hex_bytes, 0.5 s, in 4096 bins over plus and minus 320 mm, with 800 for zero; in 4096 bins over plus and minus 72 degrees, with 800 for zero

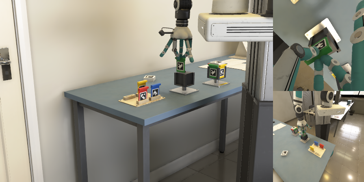R 210 290 1661, -3 100 -1, 73 3 69, 7, tips 0 -12 146, 95 -31 143, 6 10 146, -6 10 146, -95 -31 143. Base. Camera 1292, 0 27 96, 100 2 0

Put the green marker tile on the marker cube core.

7FF7FD842800800800E6B8008008008008008008087FC8007FA7FC803800800800800800800
